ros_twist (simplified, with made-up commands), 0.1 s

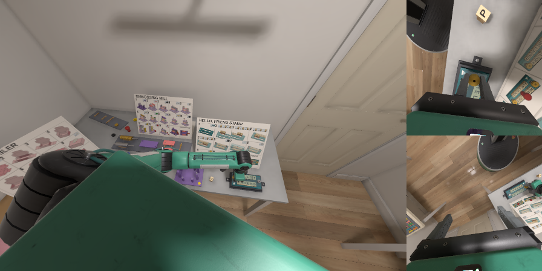R 406 -412 494, 0 0 -100, 0 100 0, 110. L 471 18 55, 0 1 -100, 90 43 0, 25. Base. Head 29 52. Camera 121 34 827, 54 30 -78, 48 -88 0

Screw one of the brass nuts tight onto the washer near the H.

right_twist: {linear: {x: 0.000, y: 0.000, z: 0.000}, angular: {x: 0.00, y: 0.00, z: 0.00}}
right_gripper: {position: 0.110}
left_twist: {linear: {x: 0.001, y: 0.000, z: 0.000}, angular: {x: -0.03, y: 0.07, z: -0.04}}
left_gripper: {position: 0.039}
cmd_vel: {linear: {x: 0.000, y: 0.000}, angular: {z: 0.00}}
head: {pan: 0.00, tilt: 0.00}
